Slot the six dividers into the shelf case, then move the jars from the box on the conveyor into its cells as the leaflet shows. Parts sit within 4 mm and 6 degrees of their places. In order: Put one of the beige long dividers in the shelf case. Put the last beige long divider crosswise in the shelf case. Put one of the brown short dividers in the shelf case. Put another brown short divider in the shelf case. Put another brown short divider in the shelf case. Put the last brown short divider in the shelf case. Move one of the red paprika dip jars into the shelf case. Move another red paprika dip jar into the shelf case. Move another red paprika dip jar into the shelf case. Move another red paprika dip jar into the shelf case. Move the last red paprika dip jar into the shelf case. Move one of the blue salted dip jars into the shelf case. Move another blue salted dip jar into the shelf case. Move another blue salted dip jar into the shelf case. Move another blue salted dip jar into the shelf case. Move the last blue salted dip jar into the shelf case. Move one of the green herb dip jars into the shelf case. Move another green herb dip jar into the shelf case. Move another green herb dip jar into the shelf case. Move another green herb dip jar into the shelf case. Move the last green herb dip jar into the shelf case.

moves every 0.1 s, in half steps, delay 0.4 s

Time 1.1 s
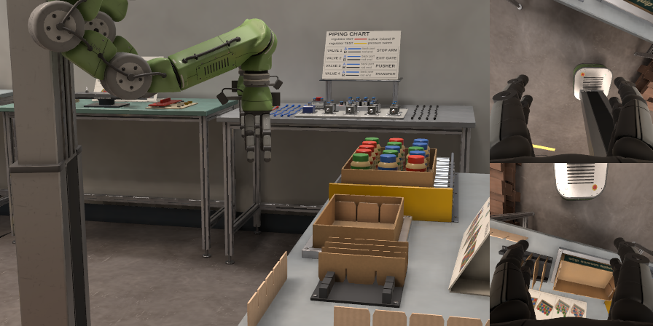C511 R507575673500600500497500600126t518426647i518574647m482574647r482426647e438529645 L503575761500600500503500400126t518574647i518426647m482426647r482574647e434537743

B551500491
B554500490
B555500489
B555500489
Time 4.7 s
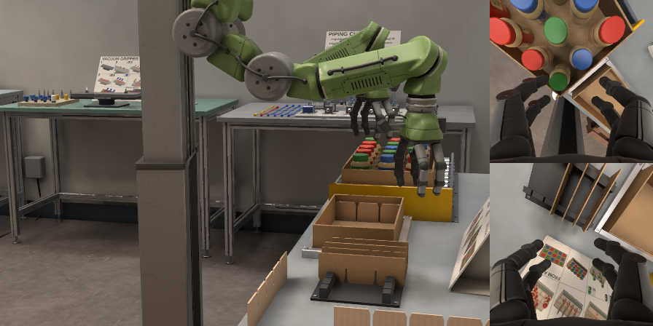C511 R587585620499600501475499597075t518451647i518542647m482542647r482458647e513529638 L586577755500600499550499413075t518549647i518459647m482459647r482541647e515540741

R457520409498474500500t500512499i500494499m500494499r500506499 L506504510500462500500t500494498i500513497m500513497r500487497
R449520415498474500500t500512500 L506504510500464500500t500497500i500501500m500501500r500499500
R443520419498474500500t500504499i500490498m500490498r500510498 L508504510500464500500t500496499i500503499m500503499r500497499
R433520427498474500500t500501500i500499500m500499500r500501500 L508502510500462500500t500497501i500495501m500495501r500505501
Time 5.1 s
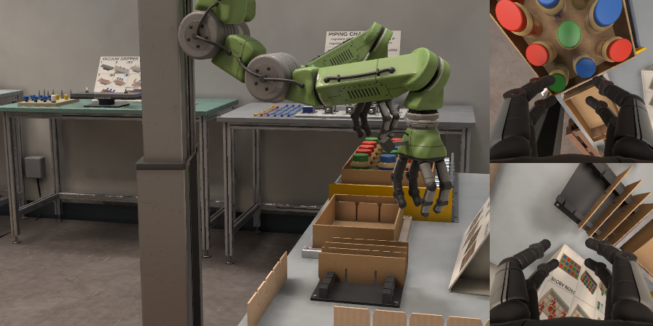C511 R583590599500600501457499590049t518462647i518528647m482528647r482472647e514529634 L588578757500600500572500431054t518537647i518468647m482468647r482532647e518542742

R425520435498474500500t500502500i500499500m500499500r500501500 L506502510500462500500
R417522449498476500500t500510498i500491497m500491497r500509497 L504504510502464500500
R410520463498476500500t500501501i500502501m500502501r500498501 L506504512502464500500
R404520481498474500500t500500501 L506504512500462500500
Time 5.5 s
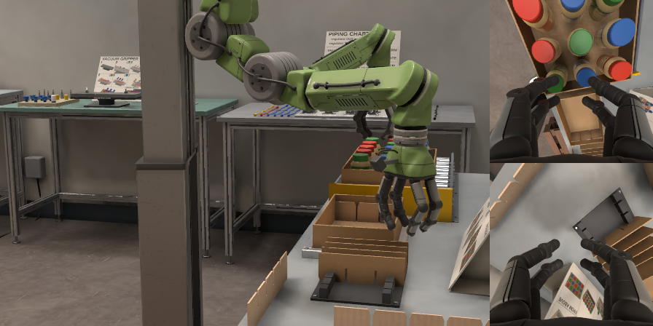C511 R572595580500600501440499580029t518476646i518521646m482521646r482479646e514529630 L590579759500600499589500454043t518532646i518473646m482473646r482527646e520544743

R400520497498474500500t500497501i500507502m500507502r500493502 L506504512500462498500
R402520515498474502500 L506504510500462498500
R406522529498474502500 L506504510500462500500
R409522541498474502500e469506564 L506502512500464500500
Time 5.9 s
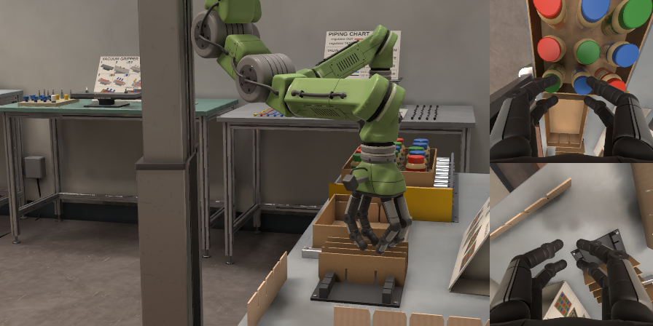C511 R555599568500600501426500567018t518481645i518515645m482515645r482485645e509530629 L592580761499600500598501481044t518530647i518470647m482470647r482530647e522545744

R413522551500474502500e473514572 L504504512500464500500
R419522559500476502500e479518576 L504504512500462500500
R425522561500476502500 L506502512500462500500
R441522553500480502500 L506502510500462500500
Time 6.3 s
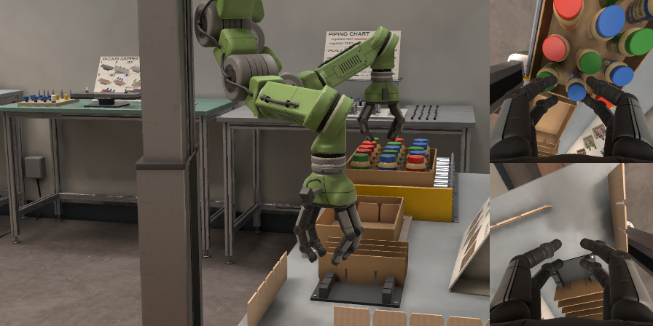C511 R534604570501600500414501551028t518478646i518522647m482522647r482478647e501530639 L594581763500600500599500511044t518530647i518470647m482470647r482530647e524546745

R459522541502486500500 L504504510500464500500
R476522524502492500500 L504504510500464500500
R490516508 L506502510502462500500
R496508500 L504502510502462500500
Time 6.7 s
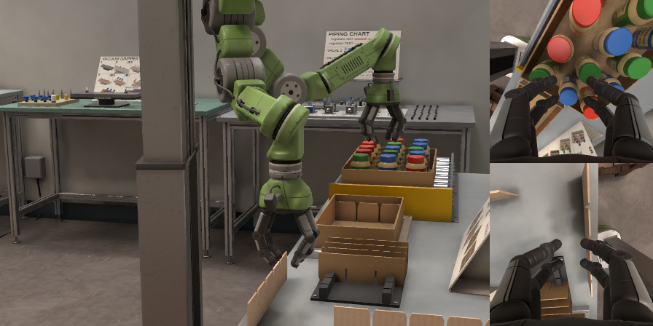C511 R518608580501600499407501536028t518478646i518522647m482522647r482478647e497532656 L595582766500600499594500535044t518530647i518470647m482470647r482530647e526547746

L504502510500462498500
L504504510500462498500
L504504512500464500500
L504502512500464500500
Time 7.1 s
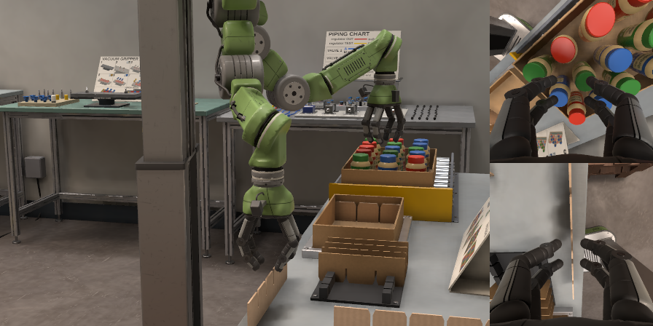C511 R510613588501600500404501527028t518478646i518522647m482522647r482478647e497532661 L596583768500600500578501563044t518530647i518470647m482470647r482530647e528548747

L502502512500462500500
L502504512500462500500
L502504510500464500500
L502502510500468500500
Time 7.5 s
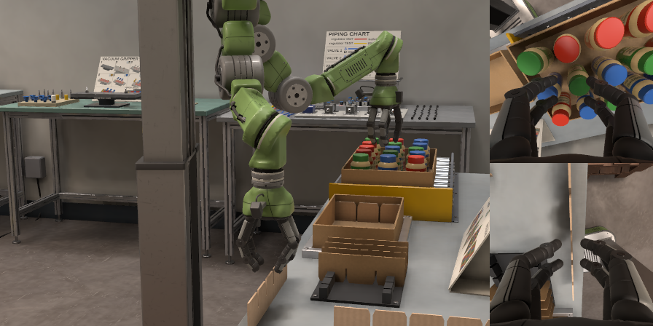C511 R510613588501600500404501527028t518478646i518522647m482522647r482478647e497532661 L598584771500600500556500583044t518530647i518470647m482470647r482530647e530549748

L502500508500474500500
L500500504502484500500
L500500502502492500500
L498498500500496500500
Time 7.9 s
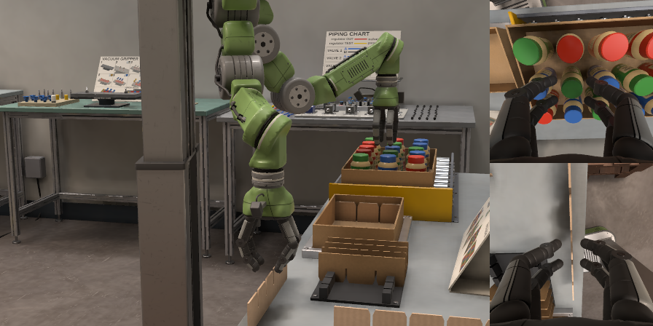C511 R510613588501600500404500527028t518478646i518522647m482522647r482478647e497532661 L599585773500600500531500595044t518530647i518470647m482470647r482530647e531550749

L498498500
hold
hold
hold
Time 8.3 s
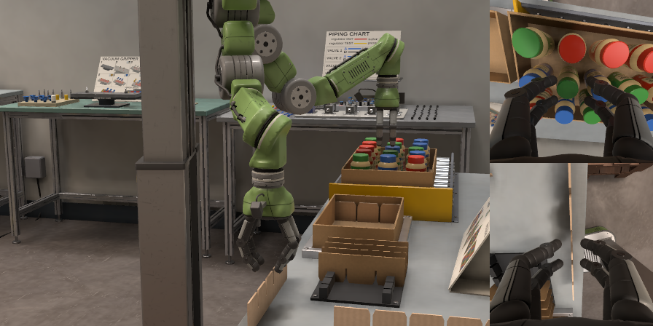C511 R510613588501600500404500527028t518478646i518522647m482522647r482478647e497532661 L599586775500600500517500599044t518530647i518470647m482470647r482530647e532551749

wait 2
L496498498
R496500498
hold
R498500500 L498498500
hold
R498510500t500505500i500495500m500495500r500505500
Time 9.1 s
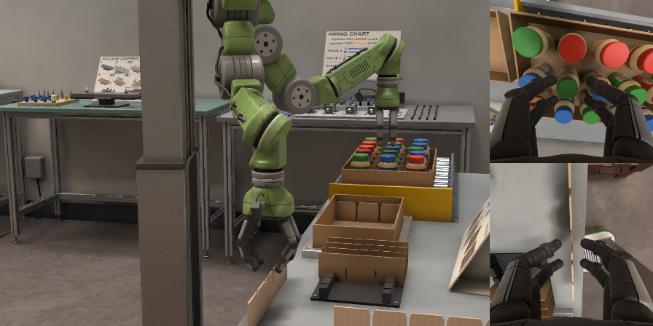C511 R510613588501600500404500527028t518478646i518522647m482522647r482478647e497532661 L599585775500600500516500599044t518530647i518470647m482470647r482530647e532551750

R498526502e498520502
R498536502500500502500t500505500i500495500m500495500r500505500e498530502
R498536500t500505500i500495500m500495500r500505500e498528500
R498528500t500505500i500495500m500495500r500505500e500520500 Le500498500
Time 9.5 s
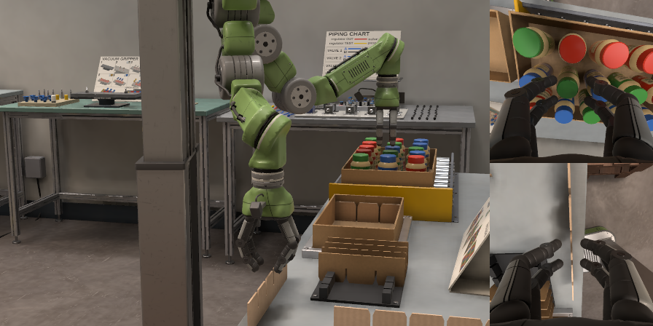C511 R510614588501600500404500527028t518478646i518522647m482522647r482478647e497532661 L599585775500600500516500599044t518530647i518470647m482470647r482530647e532550749

Rt500505500i500495500m500495500r500505500
R498502500t500505500i500495500m500495500r500505500
Rt500505500i500495500m500495500r500505500
Rt500505500i500495500m500495500r500505500
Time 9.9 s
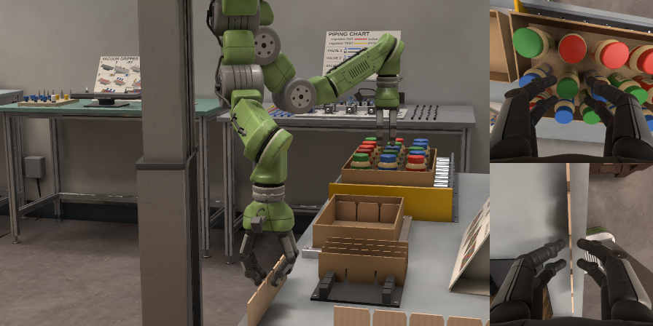C511 R510621588500600500404499527014t518485646i518516647m482516647r482484647e497537661 L599585775500600500516500599044t518530647i518470647m482470647r482530647e532550749

Rt500505500i500495500m500495500r500505500
Rt500500499i500498499m500498499r500501499
Rt500509495i500485492m500485493r500514493
Rt500518489i500473483m500474484r500526484
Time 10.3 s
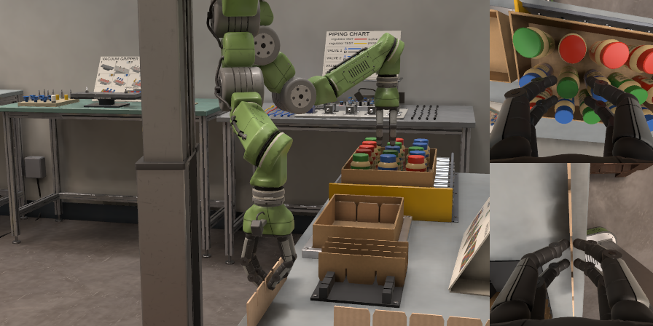C511 R510622588500600500404500527002t518491646i518510647m482510647r482490647e497538661 L599585775500600500516500599044t518530647i518470647m482470647r482530647e532550749

Rt500524486i500467478m500468478r500533478
Ri500469480m500469480r500532480
R500488498t500522487r500531480
R502470496e498502506 Le500498500
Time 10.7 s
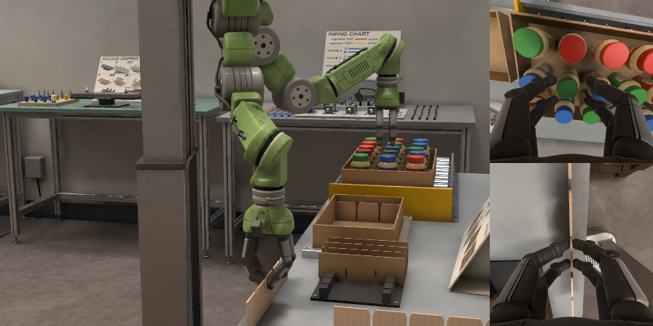C511 R510622588500600500404500527000t518493646i518508646m482508646r482492646e497538661 L599585775500600500516500599044t518530647i518470647m482470647r482530647e532550749

R512458484e496510496 Le500496500
R532458466e498518470 Le500496500
R553464449
R569472437
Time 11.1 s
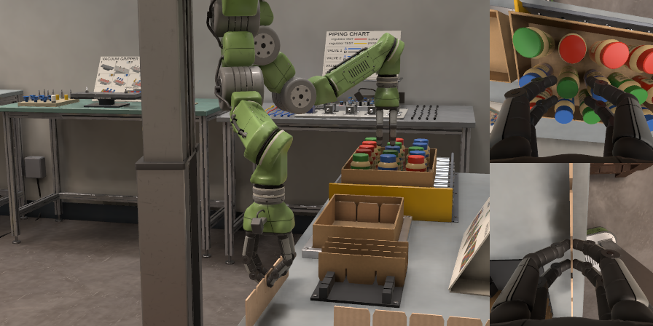C511 R510620588500600500404500527000t518494645i518507645m482506645r482494645e497538661 L599585775500600500516500599044t518530647i518470647m482470647r482530647e532550749

R581474435
R587472441500500498500
R591472451
R595476461
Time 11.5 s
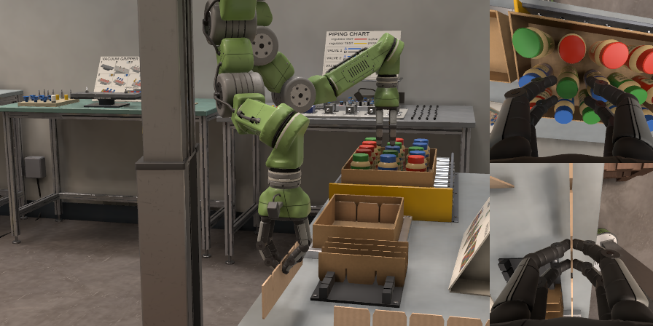C511 R519612580499600500404499527000t518494645i518507645m482506645r482494645e497541655 L599585775500600500516500599044t518530647i518470647m482470647r482530647e532550749

R600482477
R602486493
R600490513
R592494533
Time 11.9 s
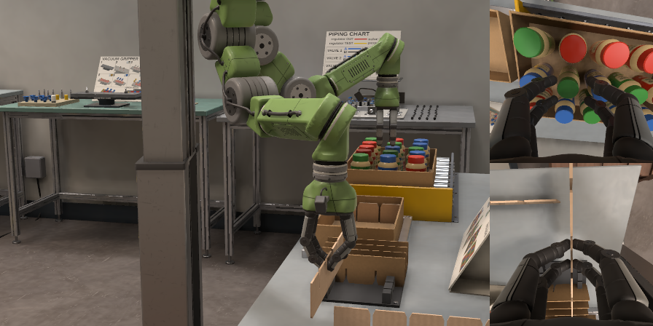C511 R539606568499600500404499527000t518494645i518507645m482506645r482494645e502542638 L599585775500600500516500599044t518530647i518470647m482470647r482530647e532550749

R581496553
R573494571
R563494585
R553494593
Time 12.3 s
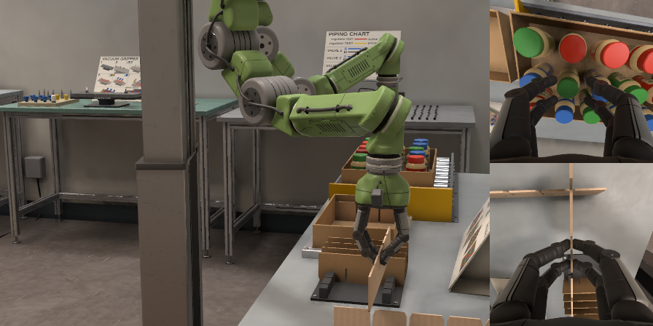C511 R562604567499600500404499527000t518494645i518507645m482506645r482494645e512541627 L599585775500600500516500599044t518530647i518470647m482470647r482530647e532550749

R543496599
R535496602
R527496604
R519496606
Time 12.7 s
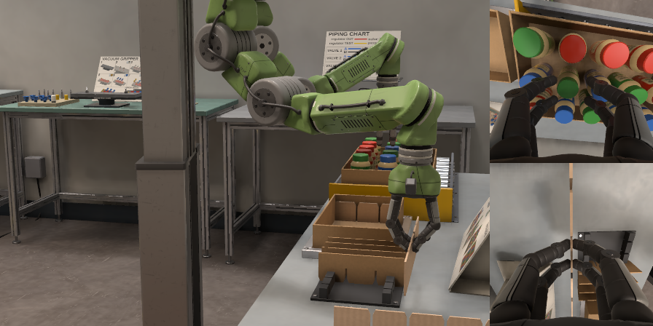C511 R578602583499600499404500527000t518494645i518507645m482506645r482494645e516541629 L599585775500600500516500599044t518530647i518470647m482470647r482530647e532550749

R513494608
R509494608
R503496608
R499496608
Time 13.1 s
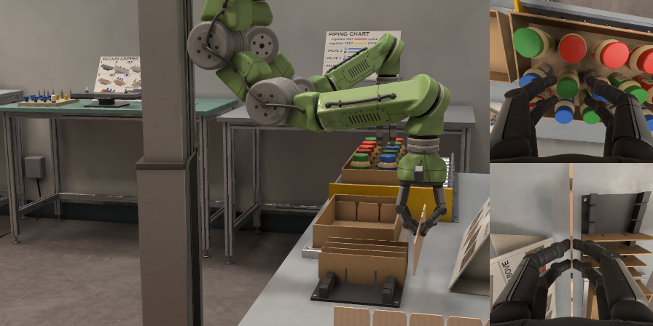C511 R585602603500600499404500527000t518494645i518507645m482506645r482494645e514542635 L599585775500600500516500599044t518530647i518470647m482470647r482530647e532550749

R497496608
R493496606e494494512
R487496606e496494512
R485494608
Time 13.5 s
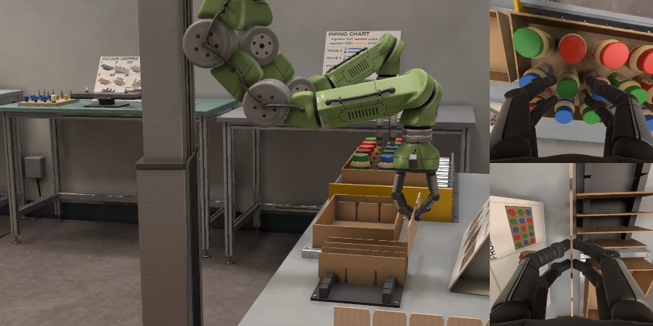C511 R587601630500600499404500527000t518494645i518507645m482506645r482494645e511543640 L599585775500600500516500599044t518530647i518470647m482470647r482530647e532550749

R481494606
R479494606
R477496606
R473496604
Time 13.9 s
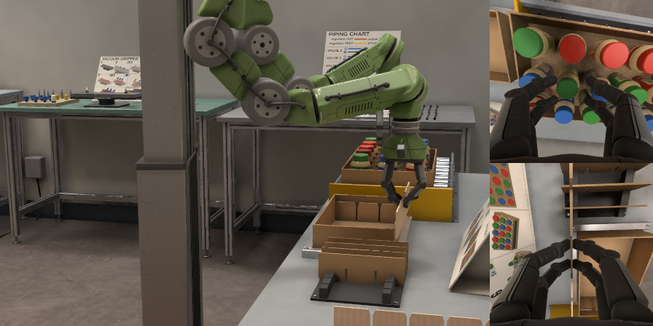C511 R586600654500600499404500527000t518494645i518507645m482506645r482494645e510543642 L599585775499600500516500599044t518530647i518470647m482470647r482530647e532549749

R473498594
R475506578
R481512552
R490514524
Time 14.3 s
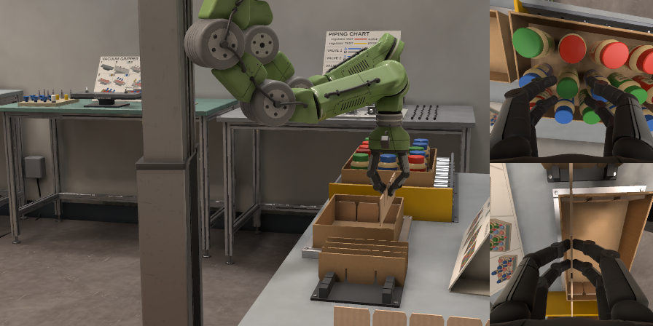C511 R582599677500600499404500527000t518494645i518507645m482506645r482494645e511544646 L599585775500600500516500599044t518530647i518470647m482470647r482530647e532550749

R496510506
R498506498
hold
hold
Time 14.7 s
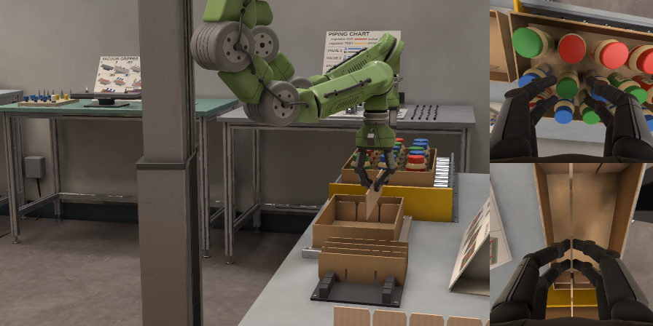C511 R577600692500600499404500527000t518494645i518507645m482506645r482494645e513544650 L599585775500600500516500599044t518530647i518470647m482470647r482530647e532550749

hold
R498510498500498500500e498490498 Le496492498
R498520496500496500500
R498526496
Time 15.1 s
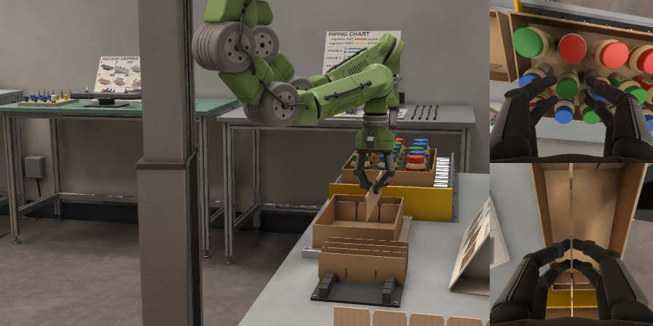C511 R577602693500600500404500527000t518494645i518507645m482506645r482494645e513545650 L599585775500600500516500599044t518530647i518470647m482470647r482530647e532550749

R498528496
R498528498
R498530498
R498540498
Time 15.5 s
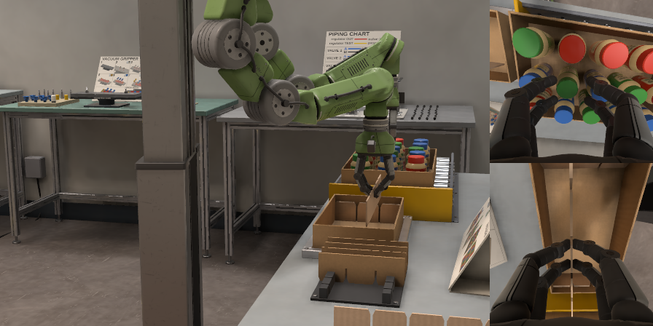C511 R577605692500600500403500525000t518494645i518507645m482506645r482494645e513544650 L599585775500600500516500599044t518530647i518470647m482470647r482530647e531548749

R498550498
R498546498
R498538498
R498522500
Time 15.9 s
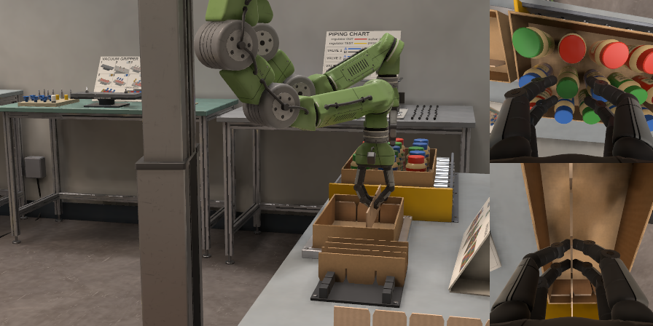C511 R577612692500600499403500525000t518494645i518507645m482506645r482494645e513546650 L599585775500600500516500599044t518530647i518470647m482470647r482530647e531548749

hold
hold
R498502498t500517491i500475487m500476487r500524487
Rt500506497i500491496m500491496r500509496
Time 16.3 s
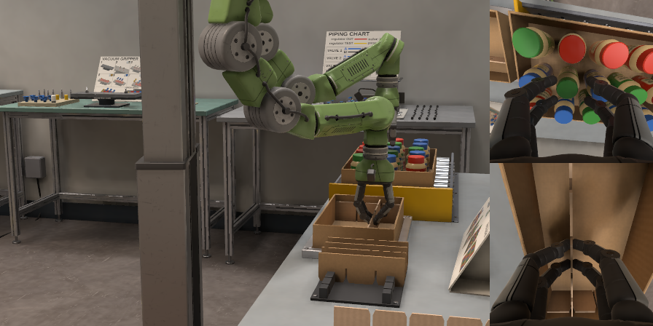C511 R577621692499600499403500525000t518494645i518507645m482506645r482494645e514548650 L599585775500600500516500599044t518530647i518470647m482470647r482530647e531548749

Rt500499500i500501500m500501500r500499500
Rt500499500i500501500m500501500r500499500
Rt500498500i500501500m500501500r500499500
R498498498t500498500i500501500m500501500r500498500
R498478498t500494500i500505500m500506500r500494500
R498454496t500488500i500512500m500513500r500487500
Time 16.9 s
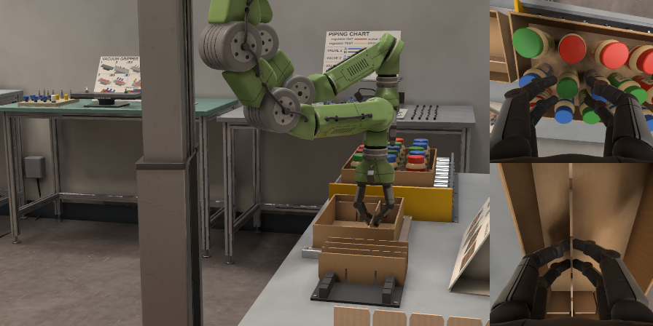C511 R577621692500600500403500525000t518493646i518508646m482507646r482493646e514548650 L599585775500600500516500599044t518530647i518470647m482470647r482530647e531548749

R500436484500504500500
R506428466500510500500t500493501
R515452434500518500500t500497501
R523482406500526500500
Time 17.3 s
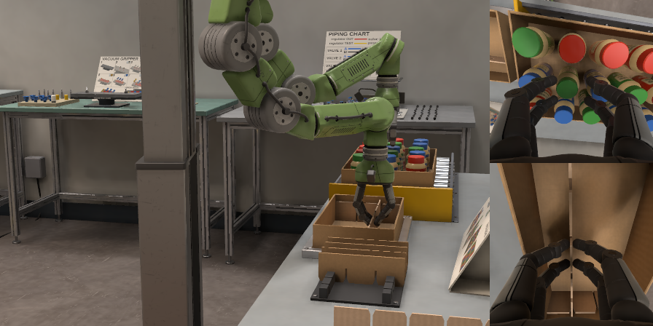C511 R577620692500600500403500526004t518490646i518510646m482510646r482490646e514548650 L599586775500600500516500599044t518530647i518470647m482470647r482530647e531548749

R523498392498532500500
R521502388498532502500
R519502388498532500500
R515502388498532500500
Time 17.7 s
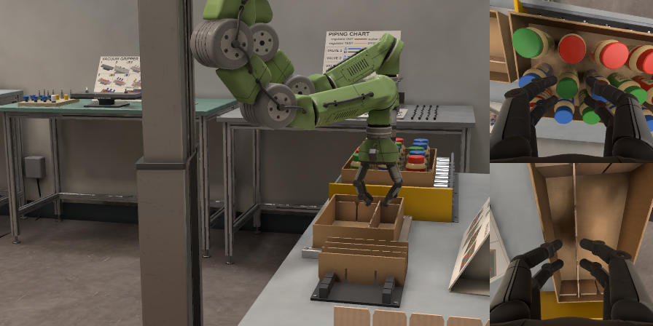C511 R579607685500600500405500533026t518479647i518521646m482521646r482478646e511545647 L599585775500600500516500599044t518530647i518470647m482470647r482530647e531548749

R511502388498532500500
R511502388498532500500
R510504386498534500500
R506504386498534500500
